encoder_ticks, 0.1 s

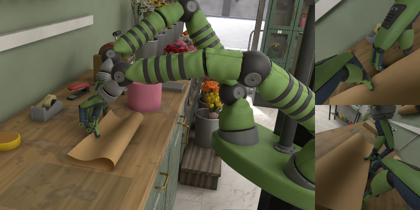R joints 20 18 5 103 19 33 -75, 619 -360 915, 3 -2 -100, 76 65 1, 82, tips 15 -8 144, 23 87 144, 6 89 144. L joints -36 62 6 57 -24 39 3, 685 -265 929, 0 0 -100, -70 71 0, 0, tips 16 -29 146, 15 -43 144, 6 -36 76. Torso joints 360. Camera 1046 641 1426, -52 -77 -37, -84 54 6
2272,2251,2102,3223,2262,2429,1194,82,15,-8,144,23,87,144,6,89,144,1644,2748,2120,2699,1780,2487,2082,0,16,-29,146,15,-43,144,6,-36,76,360

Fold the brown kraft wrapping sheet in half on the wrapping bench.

2275,2253,2104,3225,2266,2425,1188,80,15,-7,144,23,86,144,6,89,144,1645,2749,2121,2698,1780,2485,2082,0,15,-42,145,17,-30,137,7,-35,73,360
